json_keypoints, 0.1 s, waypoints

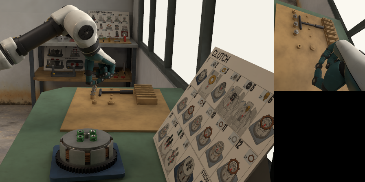R 589 -311 904, -2 5 -100, 83 56 1, 4, tips 18 32 106, 18 60 108, 6 44 67, -10 41 59, -21 40 54. Base. Camera 248 -1247 1175, 44 85 -28, 89 -45 4
{"arm": {"points": [591.3, -316.5, 1024.0, 578.5, -317.7, 904.1, 598.6, -304.2, 904.2], "thumb": [17.9, 32.4, 106.4], "index": [18.1, 59.8, 108.0], "middle": [6.2, 43.5, 67.2], "ring": [-9.6, 41.2, 59.5], "little": [-21.4, 40.5, 53.8]}, "base": [0.0, 0.0, 0.000]}

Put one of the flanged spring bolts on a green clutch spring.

{"arm": {"points": [550.9, -395.0, 1035.9, 543.1, -401.0, 915.9, 559.5, -389.6, 915.9], "thumb": [17.8, 34.4, 104.8], "index": [18.9, 55.5, 106.0], "middle": [6.2, 43.6, 67.2], "ring": [-9.6, 40.9, 60.0], "little": [-21.1, 40.5, 53.7]}}
